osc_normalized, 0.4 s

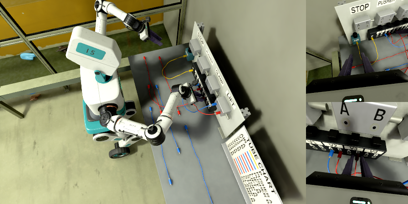R 635 -188 939, 67 2 -74, 3 -100 0, 25. L 462 206 1099, 66 -9 -74, -14 -99 0, 34. Base. Camera 226 -708 2109, 8 44 -90, 97 -24 -3

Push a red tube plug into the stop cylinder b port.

[-0.341, 0.008, 0.355, -0.004, 0.009, 0.323, 0.60, 0.004, 0.372, 0.002, 0.000, 0.001, -0.013, 0.47, 0.000, 0.000, 0.000]
